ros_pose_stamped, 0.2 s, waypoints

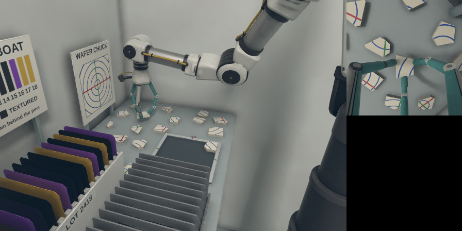R 363 -651 844, 0 -1 -100, -39 -92 1, 39, tips 0 -25 199, 23 14 199, -21 13 199. Base. Camera 457 304 1337, -21 -86 -47, -97 23 1
pose: {position: {x: 0.3628, y: -0.6512, z: 0.8443}, orientation: {x: 0.980, y: -0.200, z: 0.003, w: 0.004}}
gripper: {position: 0.0391}
thumb: {thumb_x: 0.0000, thumb_y: -0.0251, thumb_z: 0.1990}
index: {index_x: 0.0234, index_y: 0.0144, index_z: 0.1993}
middle: {middle_x: -0.0214, middle_y: 0.0131, middle_z: 0.1990}
base: {forward: 0.0000, left: 0.0000, turn_left: 0.000}

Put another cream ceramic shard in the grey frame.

pose: {position: {x: 0.3280, y: -0.6022, z: 0.8475}, orientation: {x: 0.999, y: 0.052, z: 0.000, w: -0.003}}
gripper: {position: 0.0252}
thumb: {thumb_x: 0.0000, thumb_y: -0.0114, thumb_z: 0.1959}
index: {index_x: 0.0060, index_y: 0.0030, index_z: 0.1937}
middle: {middle_x: -0.0062, middle_y: 0.0037, middle_z: 0.1940}
base: {forward: -0.0001, left: 0.0002, turn_left: 0.000}
